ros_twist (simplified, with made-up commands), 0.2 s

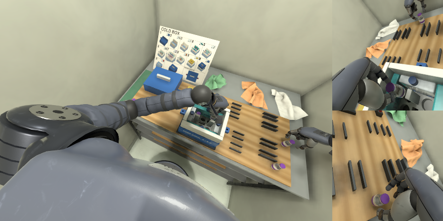R 556 -479 75, -7 -7 -99, 70 71 -10, 27, tips 15 18 124, 16 75 126, 7 43 74, -10 40 66, -22 39 60. L 480 -61 161, 7 -8 -99, -73 67 -11, 8, tips 15 -31 124, 15 -64 125, 7 -45 64, -10 -43 58, -22 -41 52. Base. Camera 110 30 684, 44 23 -87, 45 -89 0

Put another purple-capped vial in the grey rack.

right_twist: {linear: {x: 0.000, y: 0.000, z: 0.000}, angular: {x: 0.00, y: 0.00, z: 0.00}}
right_gripper: {position: 0.027}
right_thumb: {thumb_x: 0.000, thumb_y: 0.000, thumb_z: 0.000}
right_index: {index_x: 0.000, index_y: 0.000, index_z: 0.000}
right_middle: {middle_x: 0.000, middle_y: 0.000, middle_z: 0.000}
right_ring: {ring_x: 0.000, ring_y: 0.000, ring_z: 0.000}
right_little: {little_x: 0.000, little_y: 0.000, little_z: 0.000}
left_twist: {linear: {x: 0.003, y: -0.002, z: -0.129}, angular: {x: 0.00, y: 0.00, z: 0.00}}
left_gripper: {position: 0.000}
left_thumb: {thumb_x: 0.000, thumb_y: 0.000, thumb_z: 0.000}
left_index: {index_x: 0.000, index_y: 0.000, index_z: 0.000}
left_middle: {middle_x: 0.000, middle_y: 0.000, middle_z: 0.000}
left_ring: {ring_x: 0.000, ring_y: 0.000, ring_z: 0.000}
left_little: {little_x: 0.000, little_y: 0.000, little_z: 0.000}
cmd_vel: {linear: {x: 0.000, y: 0.000}, angular: {z: 0.00}}
